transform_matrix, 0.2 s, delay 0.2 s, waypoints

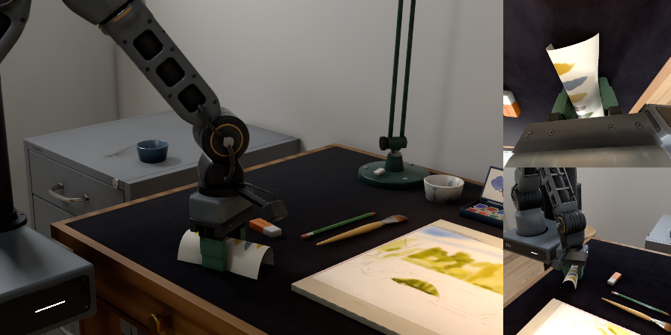R 252 372 14, 1 0 -100, 30 -95 0, 39. Camera 1074 -326 500, -70 64 -31, 68 74 0
matrix: 0.953 0.304 0.011 0.252 0.304 -0.953 0.001 0.372 0.011 0.003 -1.000 0.014; gripper: 0.039

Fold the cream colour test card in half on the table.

matrix: 0.953 0.304 0.009 0.254 0.304 -0.953 0.002 0.368 0.009 0.001 -1.000 0.011; gripper: 0.011
